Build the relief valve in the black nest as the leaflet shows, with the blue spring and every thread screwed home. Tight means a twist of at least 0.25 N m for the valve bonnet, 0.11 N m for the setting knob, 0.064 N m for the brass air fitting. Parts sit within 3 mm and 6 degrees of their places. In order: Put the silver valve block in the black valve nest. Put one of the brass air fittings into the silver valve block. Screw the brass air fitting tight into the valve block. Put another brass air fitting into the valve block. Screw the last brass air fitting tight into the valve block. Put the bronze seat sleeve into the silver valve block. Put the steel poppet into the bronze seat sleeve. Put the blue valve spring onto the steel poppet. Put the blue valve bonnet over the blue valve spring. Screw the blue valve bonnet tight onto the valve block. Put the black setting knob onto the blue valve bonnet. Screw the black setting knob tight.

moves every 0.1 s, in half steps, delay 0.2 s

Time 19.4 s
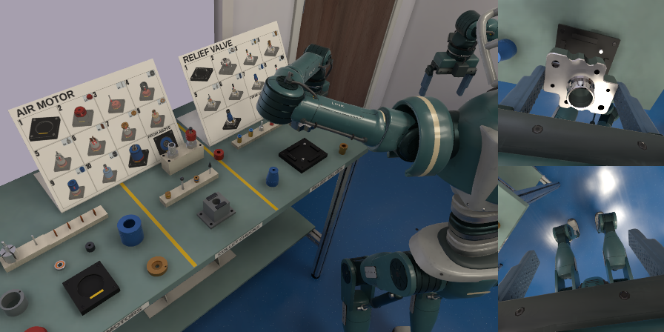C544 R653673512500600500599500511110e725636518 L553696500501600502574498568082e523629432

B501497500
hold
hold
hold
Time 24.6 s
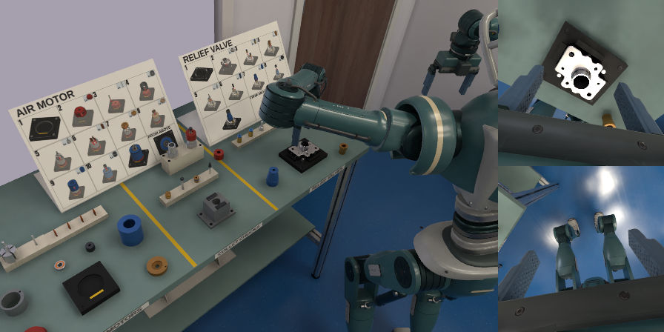C544 R655673513500600500599500511110e728637519 L551710500501600502540498592088e524634433

L483498504500464500500
L481500504500464500500
L481500504500462500496
L480500506500462502500
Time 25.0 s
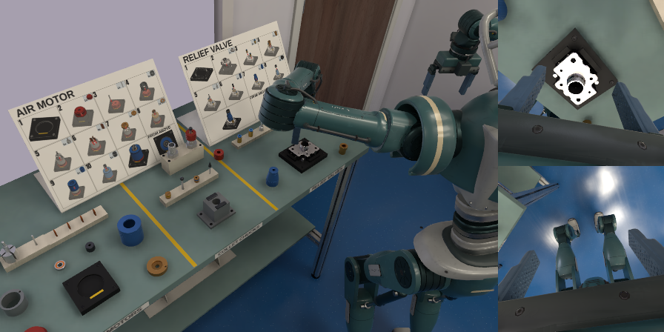C544 R655673513500600500599500511110e728637520 L547709501500600502513498599083e524635432

L482502506500464502497
L482500506500464500500
L481500504500462500500
L481500504500462500500e497510497
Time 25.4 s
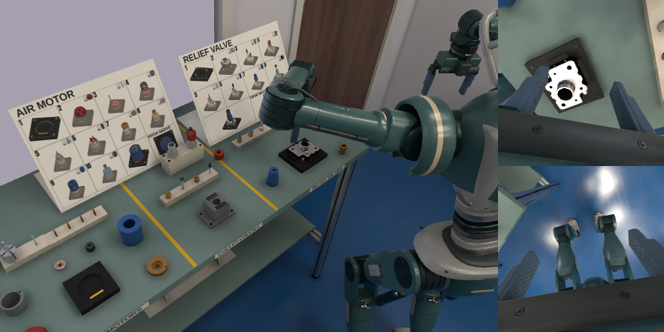C544 R655673513500600500599500511110e728637519 L543710502499600502488498599076e524634432

L480500506500464500495
L480502506500464500500
L481502504500462500500
L481500504500462500500
